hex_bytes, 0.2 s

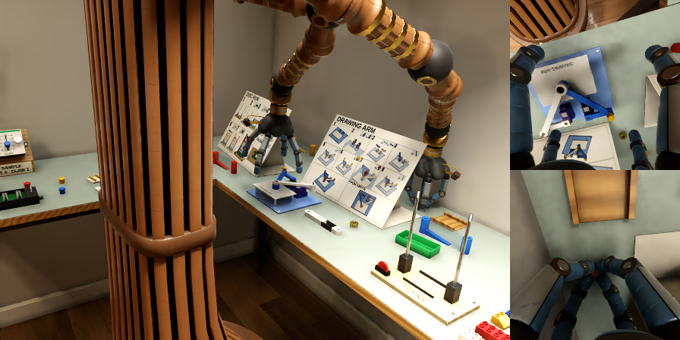R 618 634 1392, 0 100 0, -94 0 34, 12, tips 0 -14 179, 16 0 179, 0 17 179, -16 0 179. L 80 528 1480, -7 100 4, -88 -8 47, 195, tips 0 110 179, 110 0 178, 0 -110 179, -110 0 179. Base. Camera 652, 1 36 93, 100 -4 0

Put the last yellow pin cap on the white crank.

80F7F07687FA80081CFFF800800800800800800800800800800800800800800800800800800000800800800800800800800800800800800800800800800
